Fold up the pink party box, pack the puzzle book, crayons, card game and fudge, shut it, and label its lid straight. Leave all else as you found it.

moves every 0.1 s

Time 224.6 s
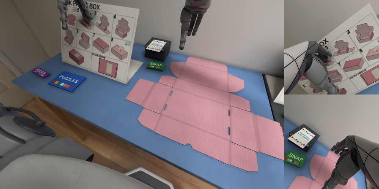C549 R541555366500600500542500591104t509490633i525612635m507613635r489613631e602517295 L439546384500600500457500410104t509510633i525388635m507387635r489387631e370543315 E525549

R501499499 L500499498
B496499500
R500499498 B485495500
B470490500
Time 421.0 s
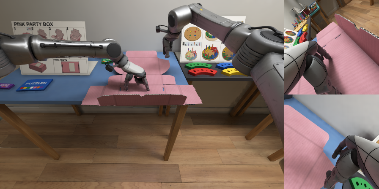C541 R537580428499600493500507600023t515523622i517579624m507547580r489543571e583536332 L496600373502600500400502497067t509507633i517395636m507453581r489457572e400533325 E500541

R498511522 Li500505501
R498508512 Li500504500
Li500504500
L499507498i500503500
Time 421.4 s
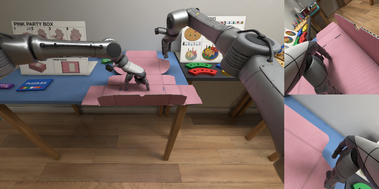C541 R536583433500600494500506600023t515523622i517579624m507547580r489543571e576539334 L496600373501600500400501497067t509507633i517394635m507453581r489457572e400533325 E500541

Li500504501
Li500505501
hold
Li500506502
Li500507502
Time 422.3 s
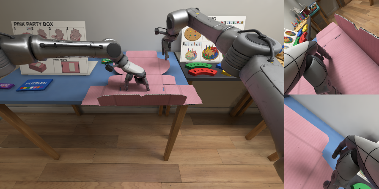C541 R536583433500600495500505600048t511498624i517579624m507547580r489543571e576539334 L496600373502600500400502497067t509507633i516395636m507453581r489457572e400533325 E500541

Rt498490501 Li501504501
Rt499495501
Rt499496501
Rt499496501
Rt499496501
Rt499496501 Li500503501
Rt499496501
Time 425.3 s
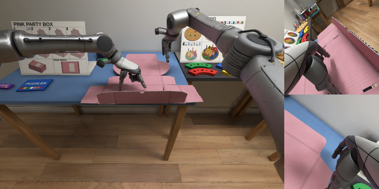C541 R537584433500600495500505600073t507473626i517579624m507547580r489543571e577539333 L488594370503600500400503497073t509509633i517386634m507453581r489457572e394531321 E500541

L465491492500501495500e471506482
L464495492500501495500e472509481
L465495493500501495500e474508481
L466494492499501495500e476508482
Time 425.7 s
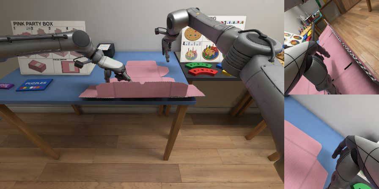C541 R537583433500600495500505600074t507473626i517579624m507547580r489543571e577539333 L473590367511599500401511499073t509510633i517388634m507453581r489457572e381532311 E500541

L468494491499501496500e479507482
L471496491500501496500e482507483
L475497492500501497500e485507486
L485498495499501498500e493504493
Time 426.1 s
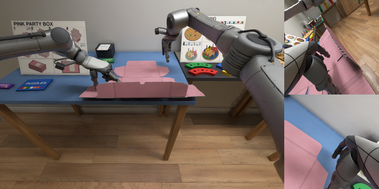C541 R537583433500600495500505600074t507472625i517579624m507547580r489543571e577539333 L461589364517599500401517500073t509510633i517388634m507453581r489457572e372534302 E500541

L495499498
hold
hold
hold
hold
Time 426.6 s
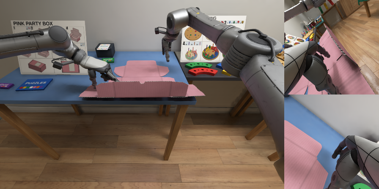C541 R537583433500600495500505600075t507472625i517579624m507547580r489543571e577538333 L461588364517599499401517500073t509510633i517388634m507453581r489457572e371534302 E500541

hold
L502500499
hold
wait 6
Lt501494502i500496499m500500502
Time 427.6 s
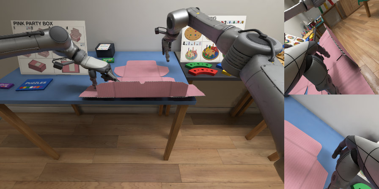C541 R537583433500600495500505600075t507471625i517579624m507547580r489543571e577538333 L461588364517599499401517500073t509510633i517388634m507453581r489457572e371534302 E500541

Lt505467505i503487495m499499521r500501510
Lt512429498i508471484m497462552r498484542
Lt518405475i510466476m497404541r494434556
Lt516422466i509474479m499387502r493397527
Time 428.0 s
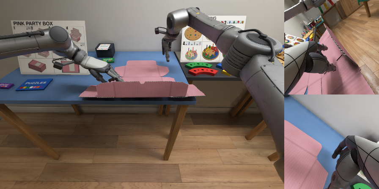C541 R537583433500600495500505600075t506471625i517579624m507547580r489543571e577538333 L461588364517599499401517500039t523426626i525356616m503385637r485417629e371534302 E500541

Li505487488r494406488
Li502494494
L500499499t502493492i501496495m501494493
Li500499499r500496496
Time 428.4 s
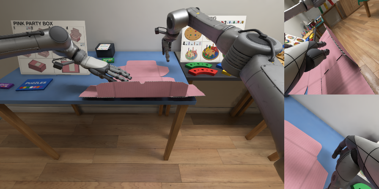C541 R537583433500600495500505600075t506471625i517579624m507547580r489543571e577538333 L461588364517599499401517500039t530397602i529349609m505335611r481345607e371534302 E500541

L509498500501499501500i500500499m500499499
L520497502502497503500i500496495r500499499
L529498503502496504500
L533498502502495505500
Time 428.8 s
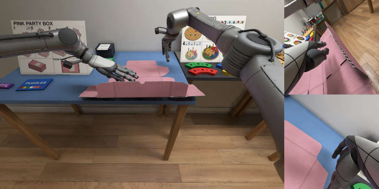C541 R537583433500600495500505600075t506471625i517579624m507547580r489543571e577538333 L470588365512599502401512496038t530395601i528348609m505334610r481343605e375532305 E500541

L537498502503494505500e523486519
L539497503504494505500e527483520
L539497502503495505500e529485520
L537497501503495505500i500501500e529487518
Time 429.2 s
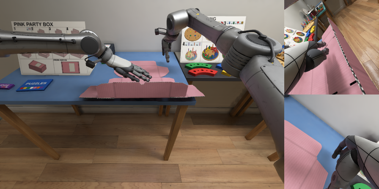C541 R537584433500600495500505600075t506471625i517579624m507547580r489543571e577539333 L485588367504600505401504488038t530395601i528348609m505334610r481343605e386526313 E500541

L533498501503495504500i501497496e528488516
L529498502503496503500
L519499501502497502500
hold
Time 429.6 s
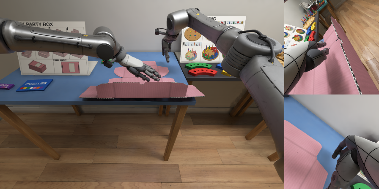C541 R536584433500600495500505600075t506471625i517579624m507547580r489543571e577539333 L495588368499600508402500482038t530395601i529348609m505334610r481343605e395521318 E500541

L501499499501500500500
hold
L500499499
Lt499505505i499500499m500503503
Lt493529524i495510509m499530521r501515513
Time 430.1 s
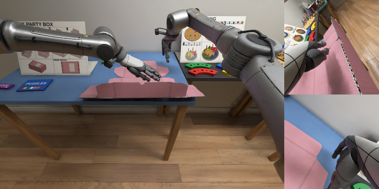C541 R537584433500600495500505600075t506471625i517579624m507547580r489543571e577539333 L495588368499600509402500483038t530396602i528349609m505335611r481343605e396521318 E500541

Lt486566536i491525519m500586519r503561525
Lt482598526i490531519m502608478r507601498
Lt485585509i493525513m503577450r507590453
Lm502530457r504548447
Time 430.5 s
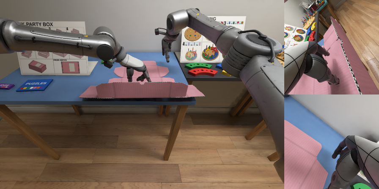C541 R537584433500600495500505600076t506471625i517579624m507547580r489543571e577539333 L495588368499600509402500483057t512489637i517384633m506448600r488447605e396521318 E500541

Lt497521495
Lt499507498m500502493r501501493
Lr500499495
Lt500501500
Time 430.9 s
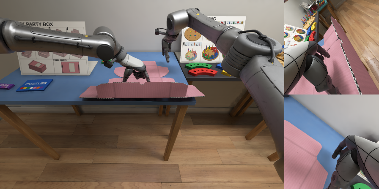C541 R537584433500600495500505600076t506471625i517579624m507547580r489543571e577539333 L495588368499600509402500483074t509511633i516388634m506453581r490457574e396521318 E500541

hold
Lr500500499
hold
L500502497501500500500
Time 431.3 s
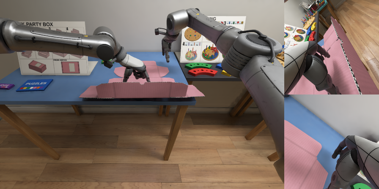C541 R537584433500600495500505600076t506471624i517579624m507547580r489543571e577539333 L495588368499600509402501483074t509510633i516388634m506453580r489456572e396521318 E500541

L501504495
L501505494502500500500
L501506493502500501500
L501506493502500501500
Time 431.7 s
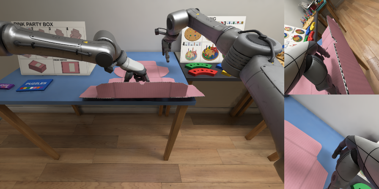C541 R537584433500600495500505600076t506471624i517579624m507547580r489543571e577539333 L496591366498599511401500483074t509510633i516388634m506453580r489456572e395521318 E500541

L501507494503500500500
L501508494504500501500
L500509494505500501500
L500508494506500501500e499503500
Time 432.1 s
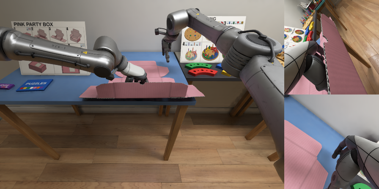C541 R536584433500600495500505600076t506471624i517579624m507547580r489543571e577539333 L496595364497598518402500483074t509510633i516388634m506453580r489456572e394522318 E500541

L500507494507500501500e499504500
L501506495507500501500
L501506495506500501500
L500506496505500501500
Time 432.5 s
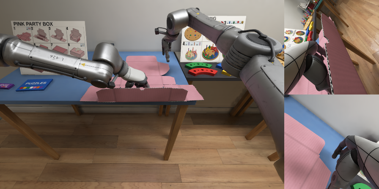C541 R537583433500600495500505600076t506471624i517579624m507547580r489543571e577539333 L496597363495596527402500483074t509510633i516388634m506453580r489456572e393524318 E500541

L500505497505500501500
hold
hold
hold
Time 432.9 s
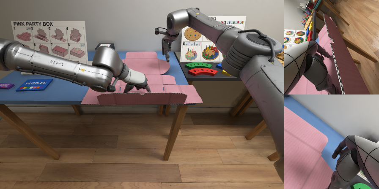C541 R536583433500600495500505600076t506471624i517579624m507547580r489543571e577539333 L496598362495595530402500483074t509510633i516388634m506453580r489456572e392527318 E500541

hold
hold
hold
L500500499
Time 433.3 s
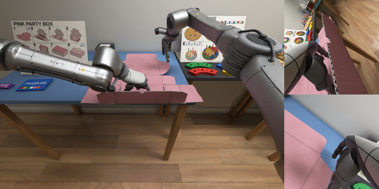C541 R537583433500600495500505600076t506471624i517579624m507547580r489543571e577539333 L496598362495595530402500483074t509510633i516387634m506453580r489456572e392527318 E500541

L501501499
L501503498
L501504498
L501504498
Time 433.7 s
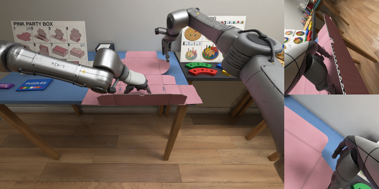C541 R537583433500600495500505600076t506470624i517579624m507547580r489543571e577539333 L496600362495595530402500483074t509510633i516387634m506453580r489456572e392528319 E500541

L500504499500501500500
L499504499
L500499499500500500500
hold
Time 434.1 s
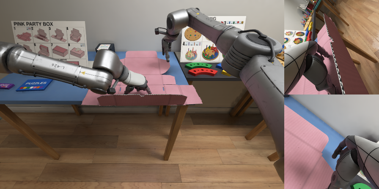C541 R537583433500600495500505600076t506470624i517579624m507547580r489543571e577539333 L496600362495595531401501483074t509510633i516387634m506453580r489456572e392529319 E500541

Li502502501
hold
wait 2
L499500499
L499502499
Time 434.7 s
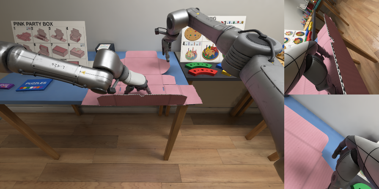C541 R537583433500600495500505600076t506470624i517579624m507547580r489543571e577539333 L496600362495595530401500483074t509510633i516388634m506453580r489456572e392529319 E500541

L500504499
L500504499
L500505499
L500505499500500501500
